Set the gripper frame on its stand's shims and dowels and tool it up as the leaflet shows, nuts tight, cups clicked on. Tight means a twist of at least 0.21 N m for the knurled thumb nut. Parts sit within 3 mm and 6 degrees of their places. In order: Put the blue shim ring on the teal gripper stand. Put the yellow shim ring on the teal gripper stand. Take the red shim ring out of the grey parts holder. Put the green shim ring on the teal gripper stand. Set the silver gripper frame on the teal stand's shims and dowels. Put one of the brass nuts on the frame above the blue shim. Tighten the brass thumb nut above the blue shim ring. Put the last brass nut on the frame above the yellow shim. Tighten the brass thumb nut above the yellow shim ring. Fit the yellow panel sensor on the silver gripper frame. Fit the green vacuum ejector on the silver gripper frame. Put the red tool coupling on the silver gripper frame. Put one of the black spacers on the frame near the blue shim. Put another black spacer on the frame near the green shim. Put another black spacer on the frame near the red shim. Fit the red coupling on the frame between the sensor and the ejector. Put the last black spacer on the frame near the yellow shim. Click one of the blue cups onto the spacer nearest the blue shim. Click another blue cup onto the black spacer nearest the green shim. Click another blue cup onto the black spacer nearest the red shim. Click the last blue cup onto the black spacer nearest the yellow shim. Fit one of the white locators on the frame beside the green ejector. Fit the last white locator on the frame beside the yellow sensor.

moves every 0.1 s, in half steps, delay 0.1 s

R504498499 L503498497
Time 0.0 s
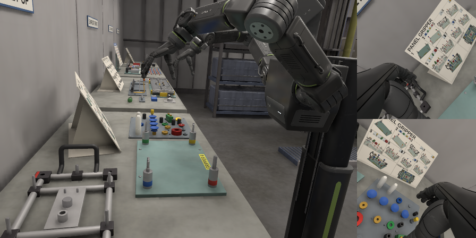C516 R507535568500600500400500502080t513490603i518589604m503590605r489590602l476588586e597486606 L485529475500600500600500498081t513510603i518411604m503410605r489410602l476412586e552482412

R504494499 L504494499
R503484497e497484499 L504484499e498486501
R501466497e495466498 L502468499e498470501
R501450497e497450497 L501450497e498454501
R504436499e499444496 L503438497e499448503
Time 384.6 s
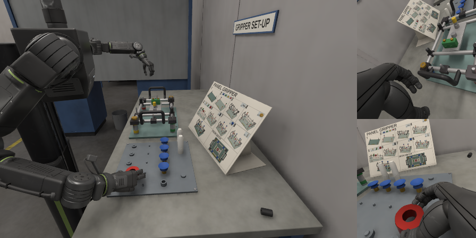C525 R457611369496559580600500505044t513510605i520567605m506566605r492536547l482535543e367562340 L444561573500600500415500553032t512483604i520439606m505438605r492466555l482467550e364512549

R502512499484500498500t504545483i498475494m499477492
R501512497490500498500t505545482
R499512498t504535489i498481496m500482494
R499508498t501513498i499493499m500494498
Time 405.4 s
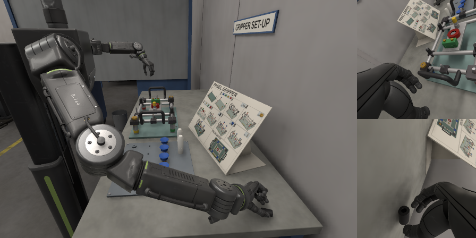C525 R563615336579557479526500597030t513518605i520561605m505561605r491533556l482533550e456556328 L445561573500600500415500553032t512483604i520439606m505438605r492466555l482467550e363512549

R497512499t500505500i500496500m500495500
Rt500505500i500494500m500495500
R497500499500500500500t500504500i500494500m500495500
Rt500504500i500495500m500495500
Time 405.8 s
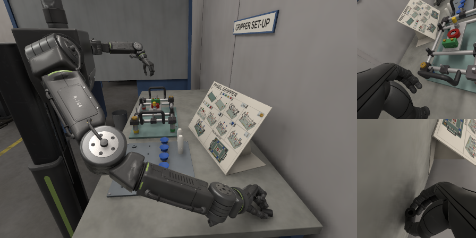C525 R562618336579557478527500596017t513524605i520555606m505554605r491533556l482533550e457558330 L445561573500600500415500553032t512483604i520439606m505438605r492466555l482467550e363512549

Rt500505500i500494500m500495500
Rt500500499i500498500m500495500
Rt500502499i500497499m500499499
Rt501508498i499495498m500497498r500500499
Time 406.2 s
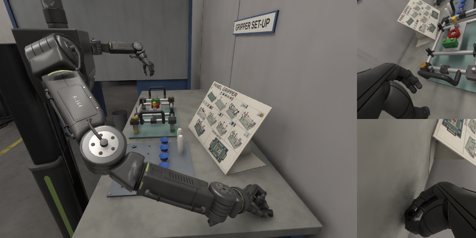C525 R562618336579557478527500596014t512524605i520553606m505550606r491533556l482533550e457558330 L445561573500600500415500553032t512483604i520439606m505438605r492466555l482467550e363512549

Rt501515496i499493497m500496497r500500498l500500498
Rt502518494i499492497m500494497r500500497
R499494498
R499484498t503515495i499491497r500500498l501500498
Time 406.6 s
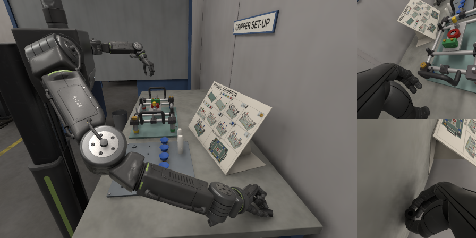C525 R562617336579557478527500596011t512528604i521552605m505551605r492533553l482533548e457558330 L445561573500600500415500553032t512483604i520439606m505438605r492466555l482467550e363512549

R497472499m499493497r500500498
R497464499i498490497r500500498l501500498
R496460500501500502500
R495460502m500495498r500500498l500500498
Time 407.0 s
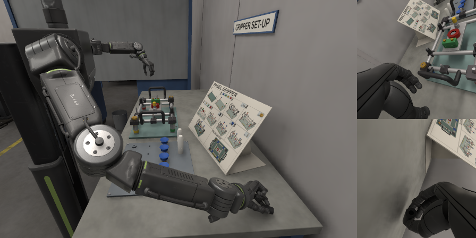C525 R562613336579557478527500596010t512528604i521553606m505549604r492533551l483533546e456556327 L445561573500600500415500553032t512483604i520439606m505438605r492466555l482467550e363512549

R488460508503500507500
R480462513506500513500
R466458522510502522500t504514496r500501498l500501499
R455458531513502529500
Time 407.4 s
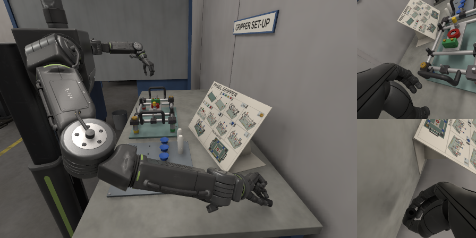C525 R560606338576561479527500596010t512528604i521553606m505549604r492533550l482533545e454550321 L445561573500600500415500553032t512483604i520439606m505438605r492466555l482467550e363512549

R444454536515504535500
R436454539516504541500
R433452541518504545500i497489496r500501499l500501499
R433452541518504545500
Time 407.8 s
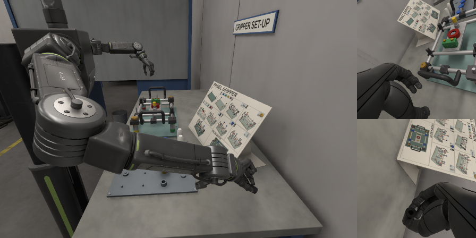C525 R550599345561577483530498595010t513528604i521553606m505548604r492534548l482534544e454534312 L445561573500600500415500553032t512483604i520439606m505438605r492466555l482467550e363512549

R433452541518504545500
R433450541518504545500
R435450542518504545500
R435450542518504545500
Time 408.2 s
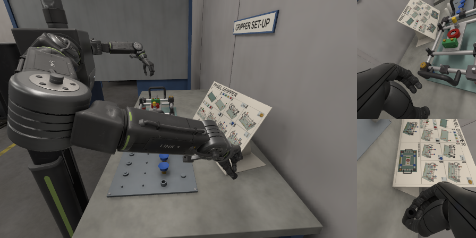C525 R538592352539592490533496594010t514528604i520553606m505548604r492535547l482535543e452524309 L445561573500600500415500553032t512483604i520439606m505438605r492466555l482467550e364512549

R436452544518504545500t501514495m500497499r499501499
R435452542518504545500
R436452544518504545500
R436452544518504545500
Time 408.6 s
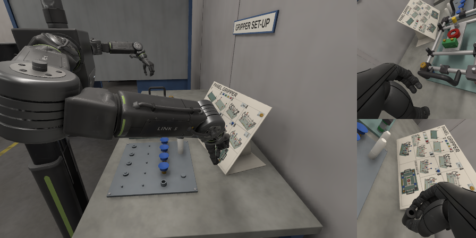C525 R526584360513599499537496593010t513528604i520553606m505548604r491536547l482535543e450520307 L445561573500600500415500553032t512483604i520439606m505438605r492466555l482467550e364512549

R435452542518504545500
R435454542519504544500
R436454544519504544500
R436454544519504544500
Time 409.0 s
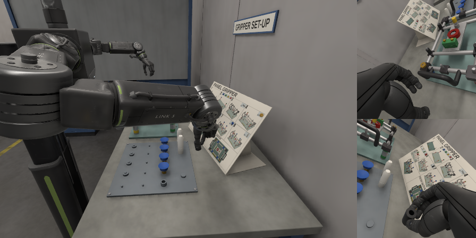C525 R514576368487599509541497591010t512528604i520553606m505548605r491536547l482535543e449518306 L445561573500600500415500553032t512483604i520439606m505438605r492466555l482467550e364512549

R437454541518502545500
R439456540517502543500
R444460536517502538500
R451466533515504533500
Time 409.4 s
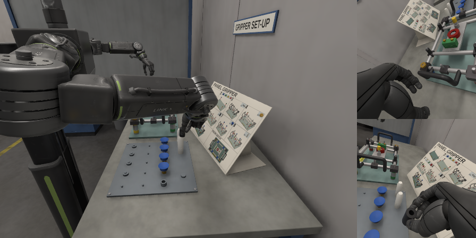C525 R503569375463591519544499590010t512528604i520553606m505548605r491536547l482535543e449517306 L445561573500600500415500553032t512483604i520439606m505438605r492466555l482467550e364512549

R460474524512502527500
R472482517509502520500
R483488510506500513500
R491494504
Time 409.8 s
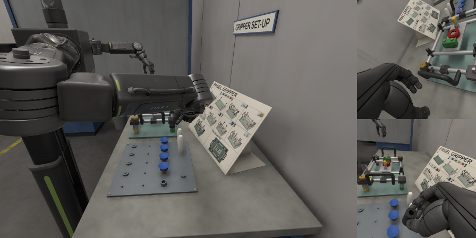C525 R496564380450582526546500589010t512528604i520553606m505548605r491536547l482535543e449517306 L445561573500600500415500553032t512483604i520439606m505438605r492466555l482467550e364512549

hold
hold
hold
hold
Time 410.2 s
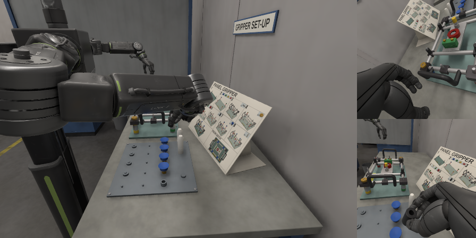C525 R495564380449582526545500589010t512528604i520553606m505548605r491536547l482535543e449517306 L445561573500600500415500553032t512483604i520439606m505438605r492466555l482467550e364512549

hold
hold
hold
B500503499
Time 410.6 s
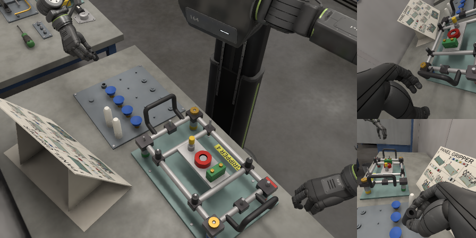C549 R430679475557582506510500401010t512528604i520553606m505548605r491536547l482535543e429632563 L577677340500600500600500502032t512483604i520439606m505438605r492466555l482467550e632628404

B499510498
B498521495
B497532493
R510496498 B496542490
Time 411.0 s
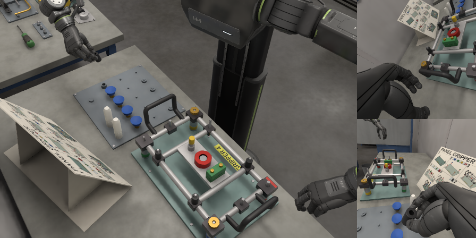C549 R435680473558582505509500400010t512528604i520553606m505548605r491536547l482535543e436632560 L580676336500600500600500500032t512483604i520439606m505438605r492466555l482467550e637628399

B496550489
B496557487
B495561486
B495562486
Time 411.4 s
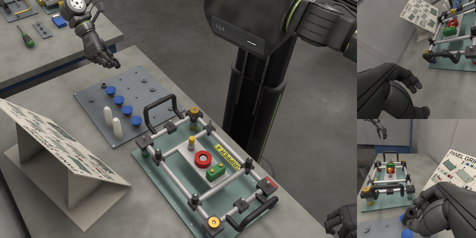C549 R454679463557582503505500400010t512528604i520553606m505548605r491536547l482535543e457632551 L594677321500600500600500497032t512483604i520439606m505438605r492466555l482467550e653628382

B495561486
B495559487
B495555488
B496548489
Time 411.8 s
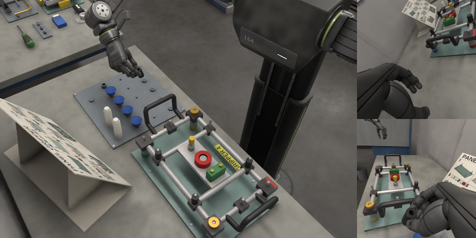C549 R471679454557582501502500400010t512528604i520553606m505548605r491536547l482535543e475632543 L607677307500600500600500493032t512483604i520439606m505438605r492466555l482467550e665628368

B497539491
B497529493
B498518496
hold
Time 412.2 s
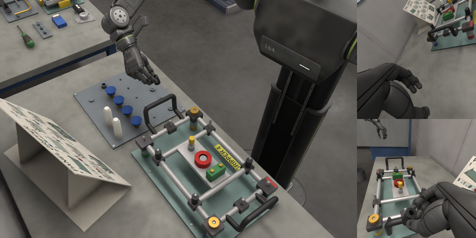C549 R483679447557582500499500400010t512528604i520553606m505548605r491536547l482535543e490632535 L614677296500600500600500491032t512483604i520439606m505438605r492466555l482467550e675628355

hold
hold
hold
Rt503514495i498488496m500498499
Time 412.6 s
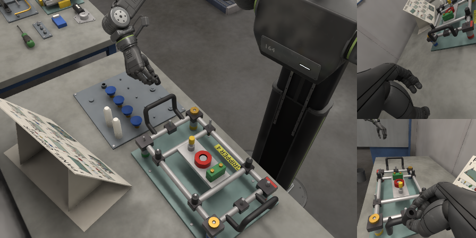C549 R483679447558582499499500400010t512528604i520553606m505548605r491536547l482535543e492632534 L614676297500600500600500491032t512483604i520439606m505438605r492466555l482467550e676628354

hold
hold
hold
hold
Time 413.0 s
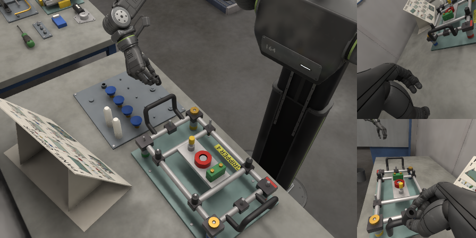C549 R483679447557582500499500400010t512528604i520553606m505548605r491536547l482535543e492632534 L615677296500600500600500491032t512483604i520439606m505438605r492466555l482467550e676628354

R504490501500498502500
R513480496499494504500
R530474487499488506500
R552474478497484508500
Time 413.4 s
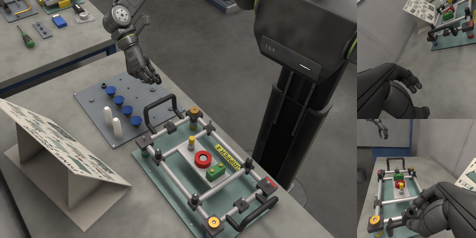C549 R485677446556583501502500400010t512528604i520553606m505548605r491536547l482535543e492632534 L614677296500600500600500491032t512483604i520439606m505438605r492466555l482467550e676628354

R577480463496478510500
R594492454494472513500
R610506446494468515500
R616518443494466515500
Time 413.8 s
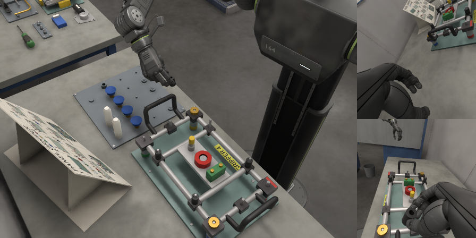C549 R497675440550586506515498401010t512528604i520553606m505548605r491536547l482535543e490633532 L614677296500600500600500491032t512483604i520439606m505438605r492466555l482467550e676628354

R620530444492466515500
R615544447492466515500
R600556455490468515500
R580562464490472513500e486550435
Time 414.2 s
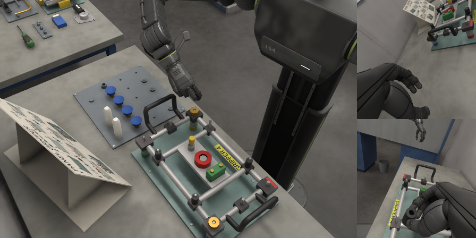C549 R517681430540591512536497407010t512528604i520553606m505548605r491536547l482535543e485642521 L615677296500600500600500491032t512483604i520439606m505438605r492466555l482467550e676628354

R554562476492476511500
R534556487493482509500
R517542497495488505500
R506528501
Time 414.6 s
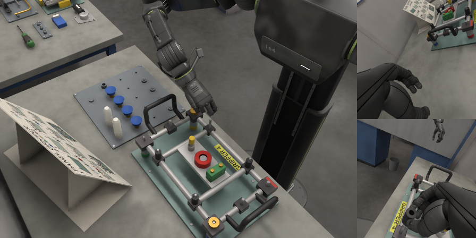C549 R526693425532594513549495413010t512528604i520553606m505548605r491536547l482535543e484651511 L615677296500600500600500491032t512483604i520439606m505438605r492466555l482467550e676628354

R502514502
R500506502
hold
hold
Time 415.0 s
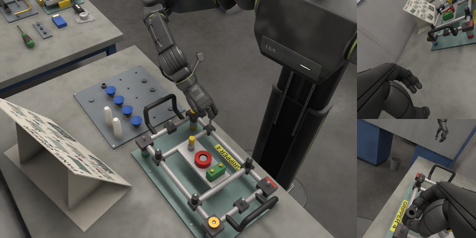C549 R526695425531594513550495413010t512528604i520553606m505548605r491536547l482535543e484652511 L615677296500600500600500491032t512483604i520439606m505438605r492466555l482467550e676628354

hold
R502506502
R500512500502500502500
R500518498
R500520498
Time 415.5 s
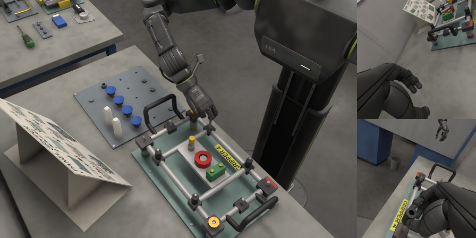C549 R526696425531594513550496413010t512528604i520553606m505548605r491536547l482535543e484652511 L615677296500600500600500491032t512483604i520439606m505438605r492466555l482467550e676628354

R500526500
R500530502
R499536504
R501540504
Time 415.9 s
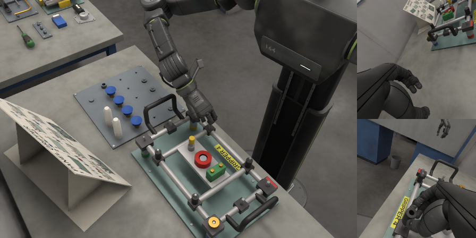C549 R526701424531594514550496413010t512528604i520553606m505548605r491536547l482535543e484654510 L615677296500600500600500491032t512483604i520439606m505438605r492466555l482467550e676628354

R502536502
R502530502
hold
hold
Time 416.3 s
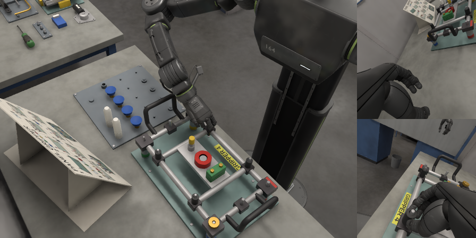C549 R526707425531594514550496413010t512528604i520553606m505548605r491536547l482535543e486657510 L614677296500600500600500491032t512483604i520439606m505438605r492466555l482467550e676628354

R500502502
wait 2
Rt502510497i498490497m501499500
Rt501504499i499497499m500499500
R500498502t500499500i500501500m500501500
Rt500499500i500501500
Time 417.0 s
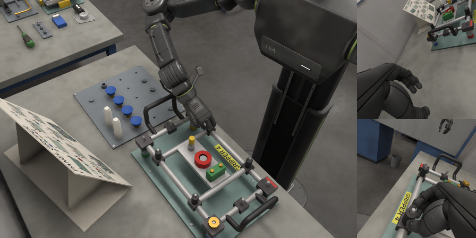C549 R526707424531594514550496413011t512527604i520553606m505549605r491536547l482535543e486657510 L615677296500600500600500491032t512483604i520439606m505438605r492466555l482467550e676628354

Rt500498500i500502500m500503500
Rt500498500i500502500m500503500
Rt500494500i500505500m500508500r500499501l500500501
Rt500493500i500506499m500509500r501498503l500500502
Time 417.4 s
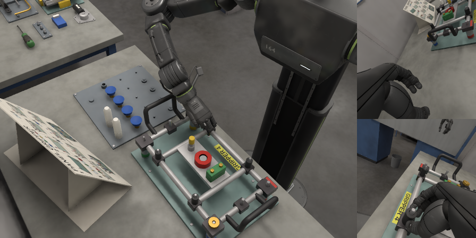C549 R526707424530594514550496413016t512525604i520556606m505551605r491536547l482535543e486657510 L615677296500600500600500491032t512483604i520439606m505438605r492466555l482467550e676628354

Rr500499505l501498504
Ri500502500m500504501l500499503
Rr500500502l500498504
Rr500501503l500499503
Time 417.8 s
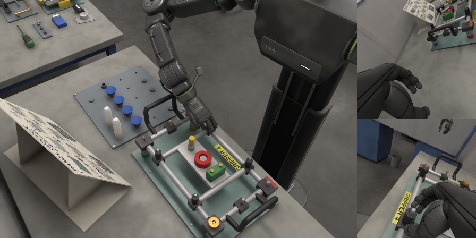C549 R526707424530594514550496413029t512519604i520561605m505560605r491534551l482534547e486657510 L615677296500600500600500491032t512483604i520439606m505438605r492466555l482467550e676628354

hold
Rr500500502
R501496504r500500501l501500501
R501488504
